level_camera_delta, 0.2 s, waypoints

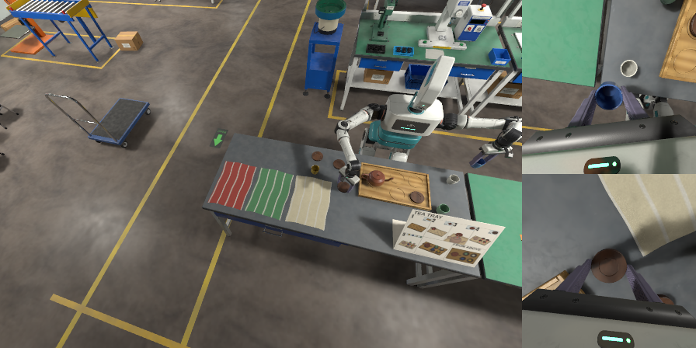R 456 1465 757, 0 100 0, -56 0 83, 83. L 1239 1306 804, 0 100 0, -100 0 -2, 56. Base. Camera 2284, -7 85 52, 100 8 0

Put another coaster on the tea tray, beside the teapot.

R500498500500500500483 L500500500500500500484 B500500500
